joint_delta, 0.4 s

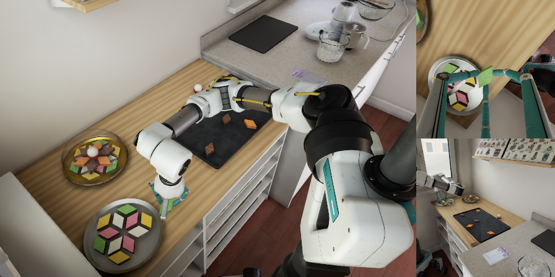R joints 55 43 -62 120 -123 105 94, 430 -137 81, 18 -9 -98, -85 48 -20, 36, tips 0 -25 199, 22 12 199, -20 12 199. Torso joints 439. Base. Camera 243 302 915, 8 -66 -74, -99 -12 0

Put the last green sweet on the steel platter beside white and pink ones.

R548360434381452483439485t500508498i493493497m505494498 B500500500
